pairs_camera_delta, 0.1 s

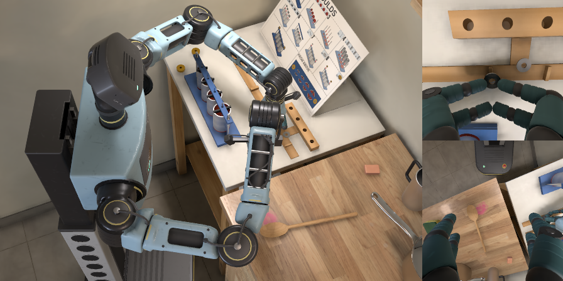R 123 58 1475, 0 53 85, -1 -85 53, 112, tips 19 -66 131, 19 66 131, -19 66 131, -19 -66 131. L 197 -58 1835, 0 53 85, 37 79 -49, 13, tips 19 14 109, 19 -15 109, -19 -8 106, -19 8 106. Base. Camera 1550, 0 -53 -85

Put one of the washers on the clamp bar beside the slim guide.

R: position x=+0 y=+0 z=+0 rotation rx=+0.1 ry=+0.1 rz=+0.0 | L: position x=-6 y=-18 z=-20 rotation rx=-0.1 ry=+1.5 rz=+2.6 grip=-13 thumb thumb_x=+0 thumb_y=-4 thumb_z=-2 index index_x=+0 index_y=+8 index_z=-5 middle middle_x=+0 middle_y=+0 middle_z=+0 ring ring_x=+0 ring_y=+1 ring_z=+0 | base forward=+0 left=+0 turn_left=+0.0
